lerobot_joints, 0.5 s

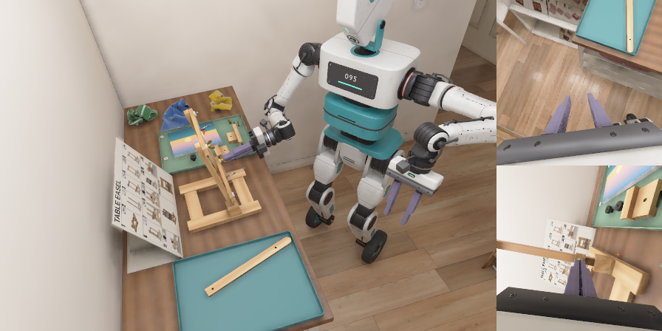R joints 21 25 -43 115 -40 -87 155, 571 -263 126, 85 -48 -23, -22 6 -97, 3. L joints 117 70 -104 103 94 -86 30, 490 381 208, 26 -1 -97, -4 -100 0, 42. Torso joints 379. Base. Camera 1194 553 1042, -48 -54 -69, -69 72 -9
{"right_j1.pos": 21.5, "right_j2.pos": 25.0, "right_j3.pos": -43.0, "right_j4.pos": 115.3, "right_j5.pos": -39.7, "right_j6.pos": -87.2, "right_j7.pos": 154.6, "right_grip.pos": 2, "left_j1.pos": 117.4, "left_j2.pos": 69.8, "left_j3.pos": -104.4, "left_j4.pos": 102.6, "left_j5.pos": 94.0, "left_j6.pos": -86.1, "left_j7.pos": 29.8, "left_grip.pos": 33, "t1.pos": 379.0, "forward.pos": 0.0, "left.pos": 0.0, "turn_left.pos": 0.0}

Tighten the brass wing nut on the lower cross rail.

{"right_j1.pos": 21.5, "right_j2.pos": 25.0, "right_j3.pos": -43.0, "right_j4.pos": 115.3, "right_j5.pos": -39.7, "right_j6.pos": -87.2, "right_j7.pos": 154.6, "right_grip.pos": 35, "left_j1.pos": 117.4, "left_j2.pos": 69.8, "left_j3.pos": -104.4, "left_j4.pos": 102.6, "left_j5.pos": 93.9, "left_j6.pos": -86.1, "left_j7.pos": 29.8, "left_grip.pos": 33, "t1.pos": 379.0, "forward.pos": 0.2, "left.pos": 0.0, "turn_left.pos": 0.0}
